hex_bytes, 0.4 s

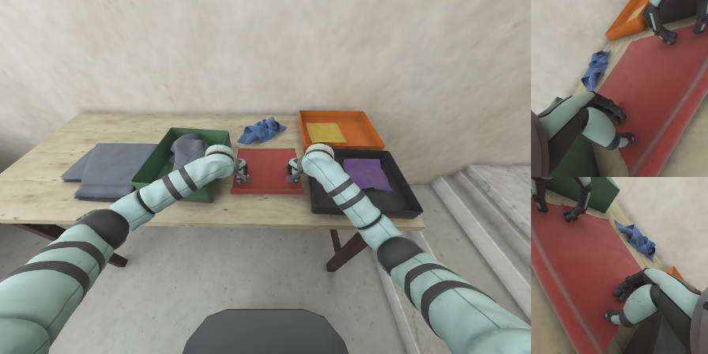R 103 512 428, 0 100 -1, -28 0 96, 25, tips 12 21 104, 18 58 105, 3 58 105. L -88 512 425, -1 100 -1, -24 -1 -97, 25, tips 13 -21 105, 18 -58 105, 3 -58 105. Base. Head 0 40. Camera 1327, 0 76 64, 100 0 0

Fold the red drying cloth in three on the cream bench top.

8017FE81B800800800B1480080080080080080080080080080180281C800800800B1D800800800800800800800800800800800800800800
